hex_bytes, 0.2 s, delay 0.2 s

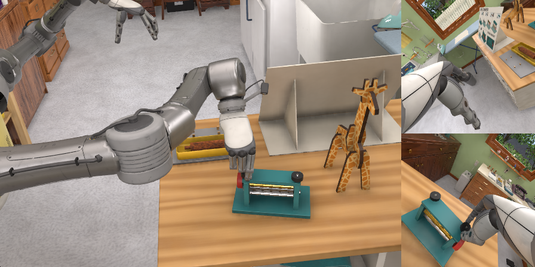R 55 646 800, 2 100 3, 7 3 -100, 12, tips 15 31 134, 17 69 135, 7 48 67, -11 47 60. L -256 492 1343, 0 100 0, -98 0 -17, 104, tips 9 10 133, 25 -112 135, 6 -113 135, -11 -113 131. Camera 758, -5 55 83, 100 8 0

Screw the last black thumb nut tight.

800802800800800801D7C7FC7DA8037FF8218028008008008008008008027FF800800800801000800800800800800800800800800800800800
